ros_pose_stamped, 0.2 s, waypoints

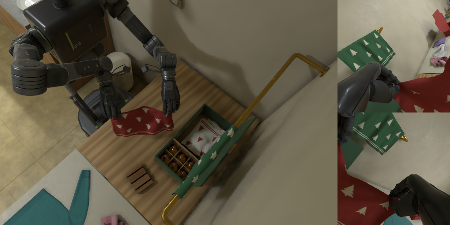R 452 -155 1128, 39 -33 -86, 78 -38 50, 0, tips 14 43 123, 22 54 126, 4 54 125, -12 46 119, -27 50 109. L 598 13 1129, 39 -33 -86, -61 61 -51, 0, tips 20 -46 122, 24 -57 126, 5 -48 123, -12 -49 120, -28 -50 110. Base. Camera 844 -342 2052, -23 35 -91, 75 66 7
right_pose: {position: {x: 0.4524, y: -0.1553, z: 1.1285}, orientation: {x: 0.826, y: 0.498, z: 0.085, w: 0.249}}
right_gripper: {position: 0.0000}
right_thumb: {thumb_x: 0.0145, thumb_y: 0.0433, thumb_z: 0.1227}
right_index: {index_x: 0.0224, index_y: 0.0541, index_z: 0.1258}
right_middle: {middle_x: 0.0038, middle_y: 0.0536, middle_z: 0.1250}
right_ring: {ring_x: -0.0120, ring_y: 0.0460, ring_z: 0.1192}
right_little: {little_x: -0.0273, little_y: 0.0495, little_z: 0.1093}
left_pose: {position: {x: 0.5984, y: 0.0133, z: 1.1294}, orientation: {x: -0.375, y: 0.889, z: -0.235, w: 0.119}}
left_gripper: {position: 0.0000}
left_thumb: {thumb_x: 0.0197, thumb_y: -0.0455, thumb_z: 0.1223}
left_index: {index_x: 0.0236, index_y: -0.0569, index_z: 0.1262}
left_middle: {middle_x: 0.0045, middle_y: -0.0482, middle_z: 0.1225}
left_ring: {ring_x: -0.0118, ring_y: -0.0494, ring_z: 0.1198}
left_little: {little_x: -0.0281, little_y: -0.0500, little_z: 0.1095}
base: {forward: 0.0000, left: 0.0000, turn_left: 0.000}

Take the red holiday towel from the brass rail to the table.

right_pose: {position: {x: 0.4543, y: -0.1706, z: 1.0969}, orientation: {x: 0.835, y: 0.488, z: 0.073, w: 0.245}}
right_thumb: {thumb_x: 0.0198, thumb_y: 0.0724, thumb_z: 0.1069}
right_index: {index_x: 0.0192, index_y: 0.0337, index_z: 0.1158}
right_middle: {middle_x: 0.0046, middle_y: 0.0438, middle_z: 0.1200}
right_little: {little_x: -0.0272, little_y: 0.0495, little_z: 0.1093}
left_pose: {position: {x: 0.6097, y: -0.0070, z: 1.0988}, orientation: {x: -0.359, y: 0.897, z: -0.232, w: 0.110}}
left_gripper: {position: 0.0001}
left_thumb: {thumb_x: 0.0198, thumb_y: -0.0718, thumb_z: 0.1073}
left_index: {index_x: 0.0200, index_y: -0.0362, index_z: 0.1171}
left_middle: {middle_x: 0.0047, middle_y: -0.0446, middle_z: 0.1206}
left_ring: {ring_x: -0.0118, ring_y: -0.0494, ring_z: 0.1199}
left_little: {little_x: -0.0280, little_y: -0.0500, little_z: 0.1095}
base: {forward: -0.0001, left: -0.0001, turn_left: 0.000}
